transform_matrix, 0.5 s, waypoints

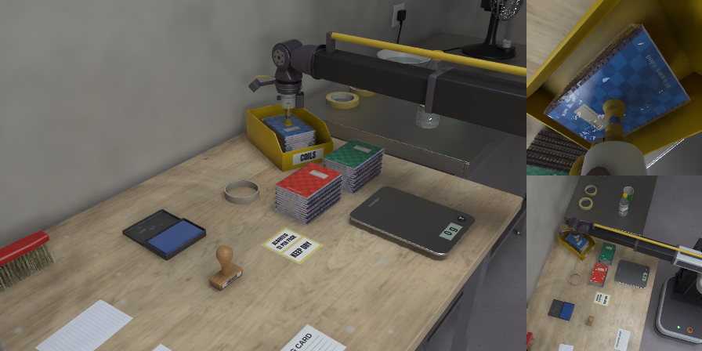R -10 -976 71, 0 0 -100, -78 -63 0, 40. Camera 997 -193 636, -66 -57 -49, -65 76 -2
matrix: 0.628 -0.778 0.001 -0.010 -0.778 -0.628 -0.001 -0.976 0.001 0.000 -1.000 0.071; gripper: 0.040

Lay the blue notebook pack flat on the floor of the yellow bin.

matrix: 0.628 -0.778 -0.006 -0.006 -0.778 -0.628 -0.036 -0.973 0.024 0.027 -0.999 0.099
